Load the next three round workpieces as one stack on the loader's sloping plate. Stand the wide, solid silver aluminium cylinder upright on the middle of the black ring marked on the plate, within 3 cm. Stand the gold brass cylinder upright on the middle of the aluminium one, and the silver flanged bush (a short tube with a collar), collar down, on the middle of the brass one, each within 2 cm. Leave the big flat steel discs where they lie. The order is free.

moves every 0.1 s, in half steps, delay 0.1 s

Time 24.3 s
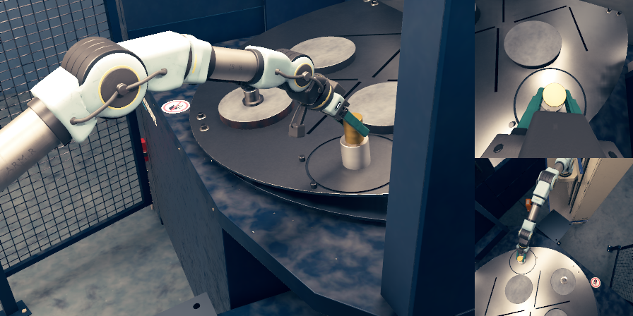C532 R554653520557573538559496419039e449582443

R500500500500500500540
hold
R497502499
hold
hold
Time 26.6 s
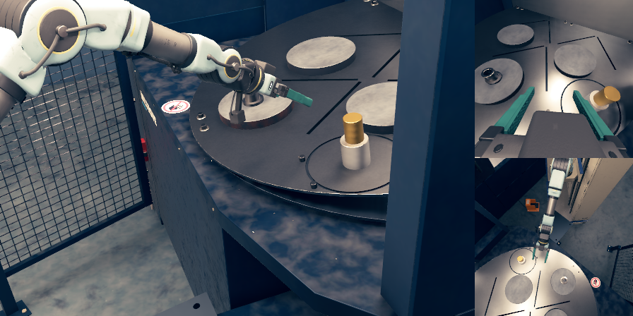C532 R520644545558556559573497432079e428565452

R447520588514484485500
R445522592514484485500
R448522590513484486500
R449522587510486490500
R448522586510488490500
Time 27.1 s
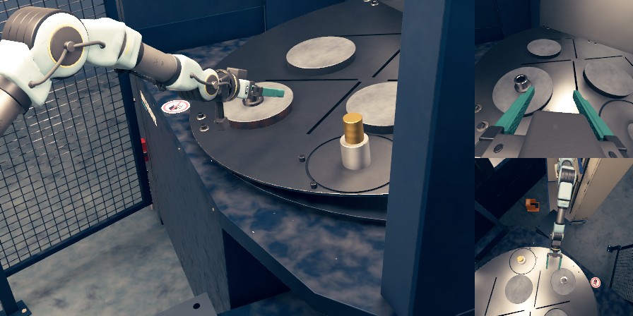C532 R506650570554541574582494443079e424578464

R455520574508490491500
R463516560506494494500
R472510544502496496500
R479508531502498499500
R490504515
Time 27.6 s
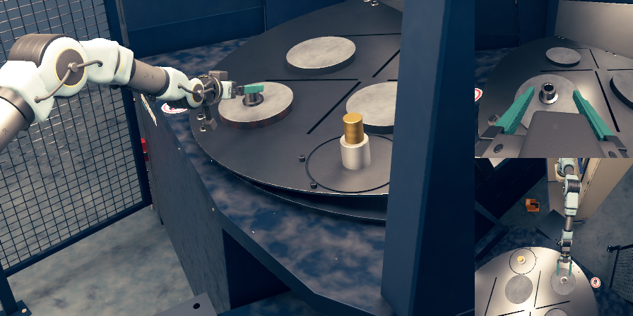C532 R496655587551534579585491448079e419589473

hold
hold
hold
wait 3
R502496496
hold
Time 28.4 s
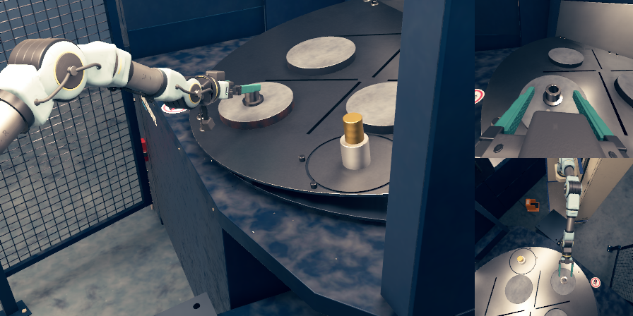C532 R495656588551534579585492448079e418589473

hold
hold
R509510511
R518524524
R523534533501500497500
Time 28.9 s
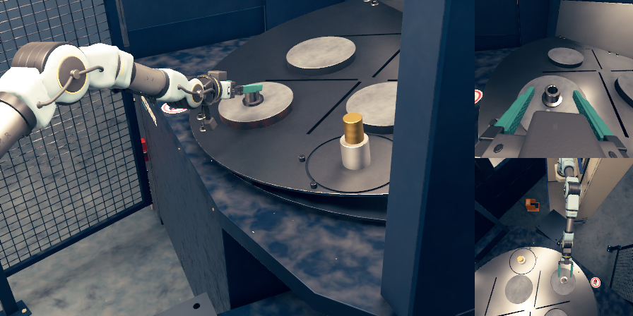C532 R497658591551534579585492448079e420595474

R521530532
R515526526
R512518516
hold
R503500501
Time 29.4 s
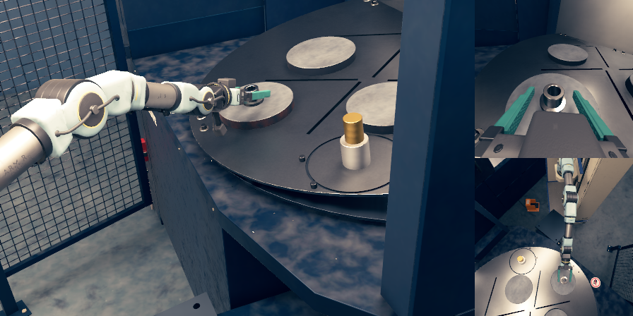C532 R501665597551533579585491448079e423610476

hold
hold
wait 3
R497496499
hold
hold
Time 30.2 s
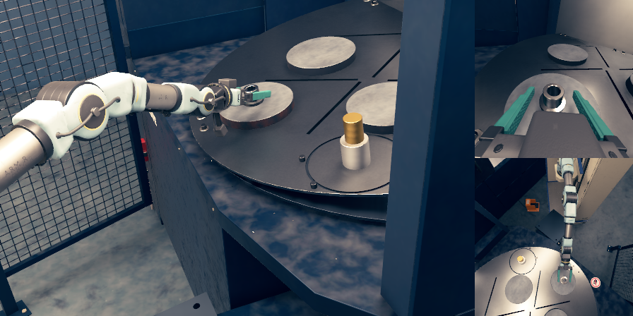C532 R501664597551533579585491448079e422610476

hold
R500498500500500500460
R500498500500500500460
R499498498500500500460
R499498498500500500460
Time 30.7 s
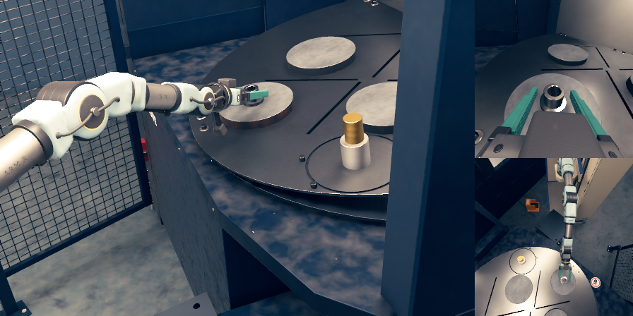C532 R501665597551533579585491448058e422610476

R499496498500500500460
R499498498500500500460
R500496500500500500460
hold
R501494497
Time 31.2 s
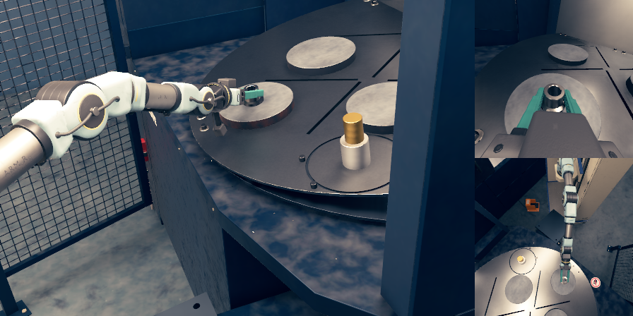C532 R501665597551533579585491448040e422610476

R500478496
R498456497
R496430493501502502500
R496410486503506501500
R505404469502508499500
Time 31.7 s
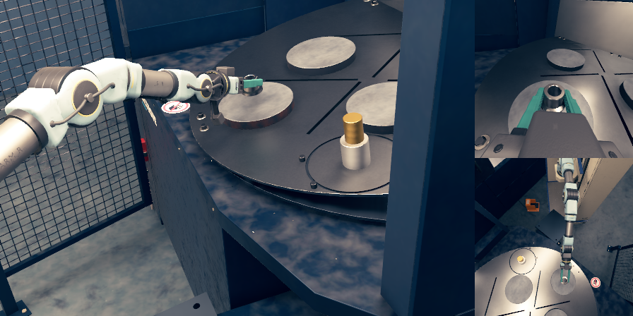C532 R501652595553533578584492447039e420599475

R518412451500510500500
R538432430501510502500
R551456417503512501500
R561472409502514499500
R561478409503514501500
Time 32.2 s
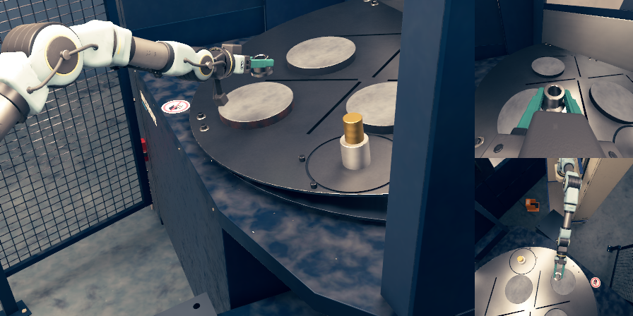C532 R511636577561532573578493438039e419579467

R563482408503514501500
R561484409501514502500
R563482408501514502500
R563480408503514501500
R562482411503514501500
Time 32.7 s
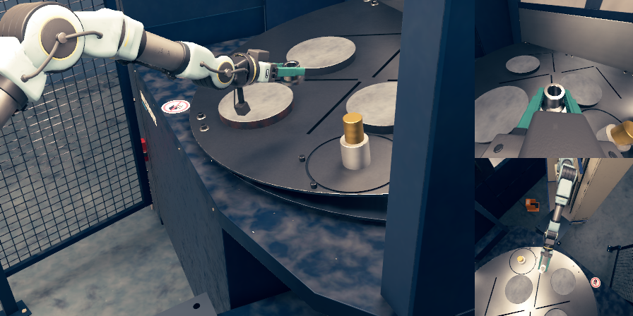C532 R528632552569532565570495428039e425569457

R562482411502514499500
R561480409502514499500
R557484411501512502500
R553488416501508502500
R549494425502506499500
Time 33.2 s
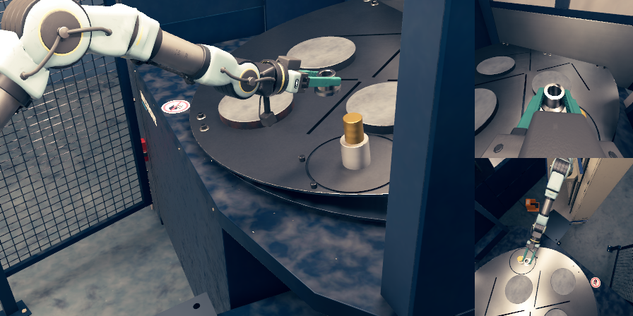C532 R544629529576532557561497421039e432564447

R541504439502506499500
R532512456
R518518476
R508518491e507512505
R502512499
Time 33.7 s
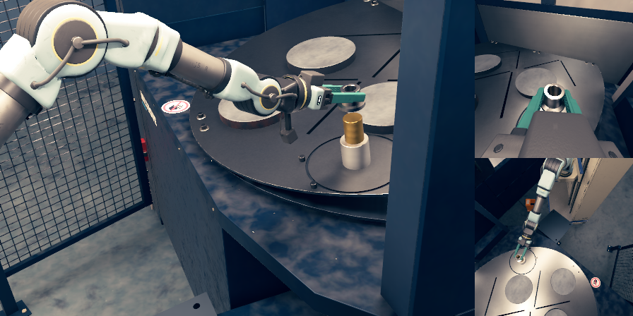C532 R552633519577531555559497419039e438566442

hold
R498496497
hold
R499496498
R500504500
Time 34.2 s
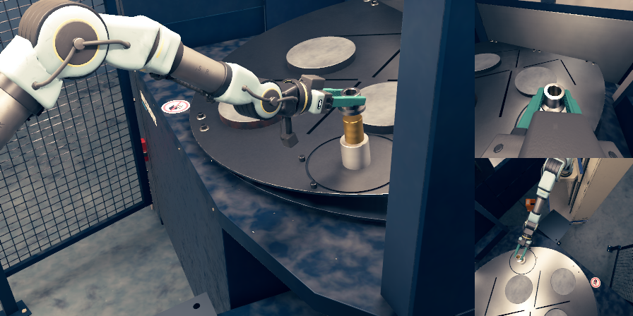C532 R552634519577531555559497419039e438566443

R502512499
R502516499
R502514499
R500510500
R500506500
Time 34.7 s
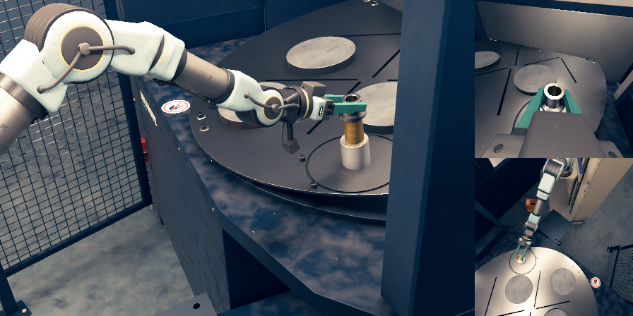C532 R553638519577531555559497419039e439569444

R499502498
hold
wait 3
R499500498
R499502498
R499496498
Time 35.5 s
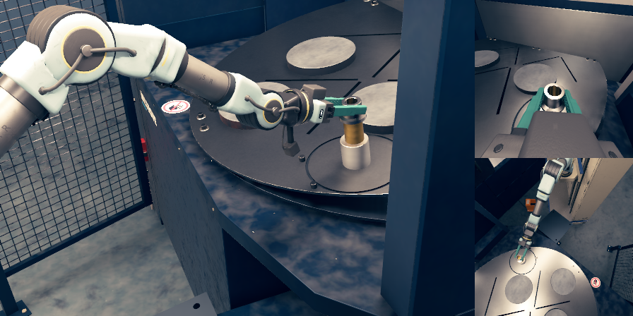C532 R553639519577531555559497419039e439569444

hold
hold
hold
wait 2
R499496498500500500540
R497498499
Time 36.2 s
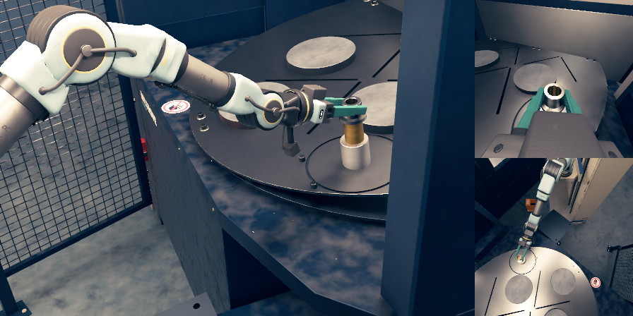C532 R553639519577531555559497419040e439569444

hold
hold
hold
hold
hold
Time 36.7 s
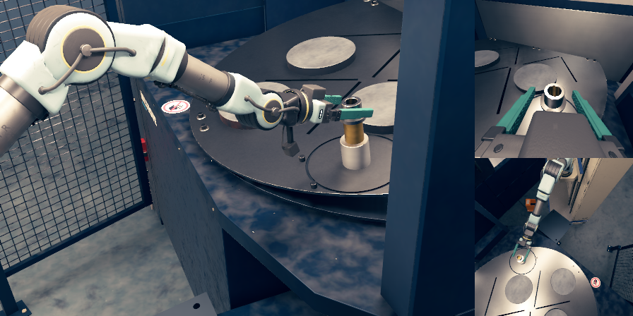C532 R553639519577532555559497419079e439569444

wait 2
R499496498
R489488493
R475478489
R460466479
R450456469
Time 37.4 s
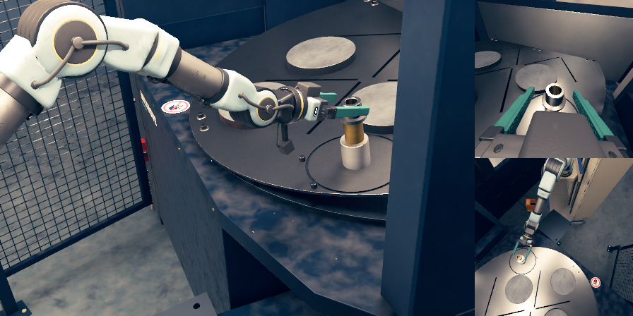C532 R548635516577532555559497419079e435563442

R443452461
R439456459
R446464459
R455474466
R464482474
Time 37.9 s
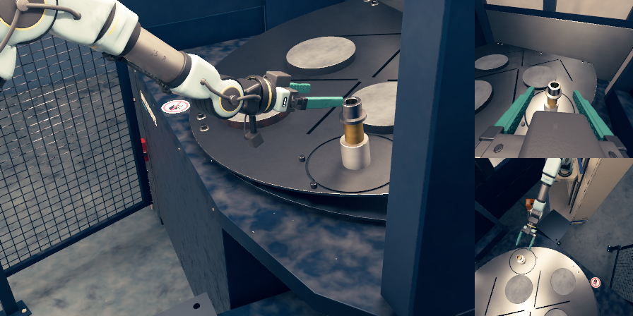C532 R533625506577531555559497419079e424548434

R476486482
R487492489
hold
hold
hold
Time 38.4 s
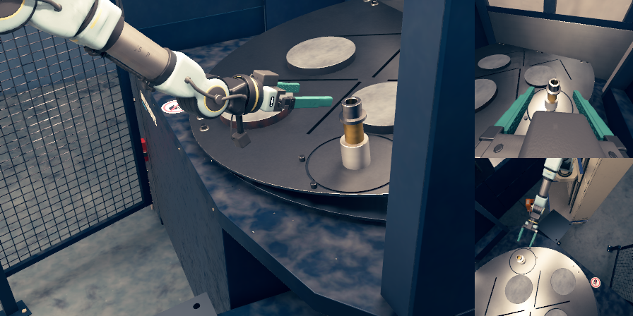C532 R530623503577532555559497419079e421545433

hold
hold
hold
hold
hold
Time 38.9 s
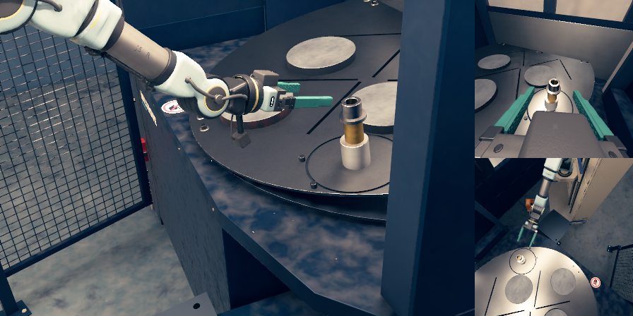C532 R530623503577532555559497419079e421545433

hold
hold
hold
hold
hold
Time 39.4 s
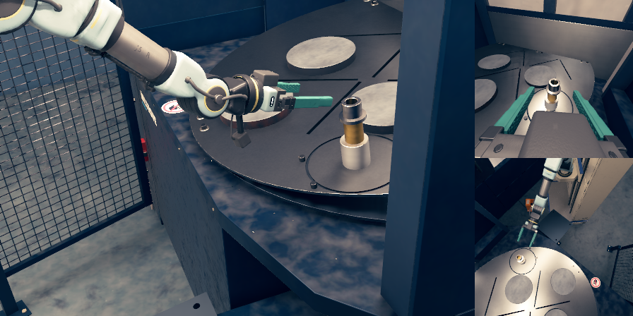C532 R530623503577532555559497419079e421545433

done
